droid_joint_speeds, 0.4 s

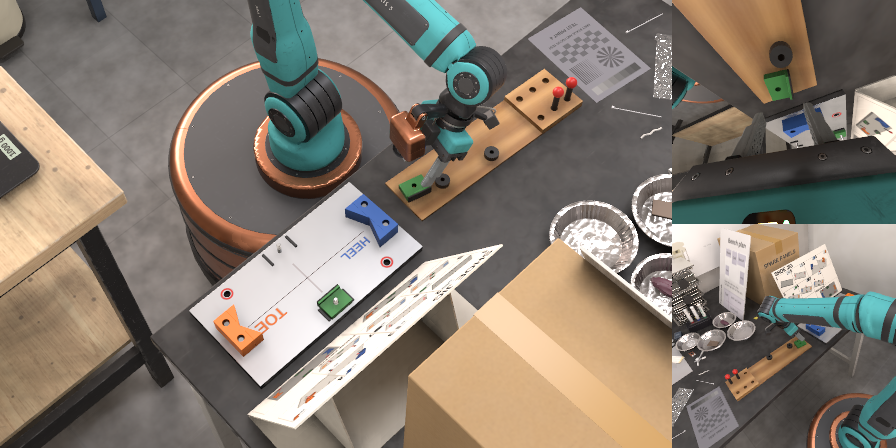R joints 11 -13 124 -26 80 117, 439 -169 78, -23 -40 -89, 86 -51 0, 54. Camera 861 -1051 1528, -29 42 -86, 85 52 -4

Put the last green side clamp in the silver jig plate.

[0.00, 0.00, 0.03, -0.01, -0.03, 0.02, 0.51]
